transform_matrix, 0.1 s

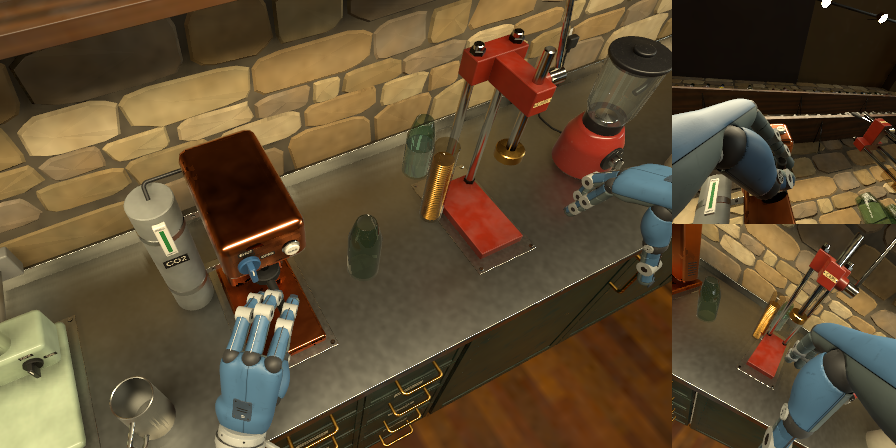R 509 -223 271, 0 0 -100, 100 0 0, 154, tips 26 -17 196, 37 167 198, 7 168 200, -22 168 194. L 673 396 231, 77 -64 0, 0 0 -100, 8, tips 27 -57 198, 37 -86 200, 7 -96 200, -22 -90 194. Camera 272 492 1048, 53 -26 -81, -45 -89 0
right matrix: 0.001 1.000 -0.002 0.509 1.000 -0.001 -0.002 -0.223 -0.002 -0.002 -1.000 0.271; gripper: 0.154; thumb: 0.026 -0.017 0.196; index: 0.037 0.167 0.198; middle: 0.007 0.168 0.200; ring: -0.022 0.168 0.194
left matrix: -0.642 -0.002 0.766 0.673 -0.766 -0.002 -0.642 0.396 0.003 -1.000 -0.001 0.231; gripper: 0.008; thumb: 0.027 -0.057 0.198; index: 0.037 -0.086 0.200; middle: 0.007 -0.096 0.200; ring: -0.022 -0.090 0.194

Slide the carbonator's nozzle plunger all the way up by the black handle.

left matrix: -0.643 -0.002 0.766 0.673 -0.766 -0.002 -0.643 0.395 0.003 -1.000 0.000 0.233; gripper: 0.004; thumb: 0.027 -0.059 0.197; index: 0.037 -0.083 0.199; middle: 0.007 -0.094 0.199; ring: -0.022 -0.085 0.194
